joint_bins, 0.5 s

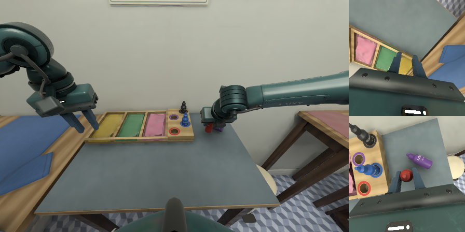R joints 117 41 -118 119 -110 65 84, 495 -152 69, 53 0 -85, 1 -100 0, 29. L joints 123 64 -98 122 -72 97 -104, 369 254 163, 10 0 -99, -30 95 -3, 29. Torso joints 253. Base. Head 0 37. Camera 116 0 395, 80 0 -60, 0 -100 0

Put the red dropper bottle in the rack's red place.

139 109 140 128 147 140 138 55 127 128 128 128 127 127 128 67 129 128 128 128 128 128
